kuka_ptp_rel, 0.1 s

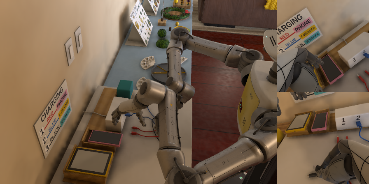R joints 85 45 -85 124 -132 52 -39, 469 72 875, -16 72 -68, 94 -10 -33, 0, tips 19 50 134, 16 71 135, 7 48 68, -11 47 60. L joints 68 56 -49 124 63 -91 73, 618 140 1006, -9 -8 -99, -99 9 9, 104, tips 9 10 133, 25 -112 135, 7 -113 135, -11 -113 131. Torso joints 630. Base. Camera 461 921 1805, 12 -77 -63, -98 -17 2

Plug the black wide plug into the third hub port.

R: PTP_REL {A1 -0.74, A2 1.88, A3 0.41, A4 -0.45, A5 1.66, A6 -1.41, A7 0.86}
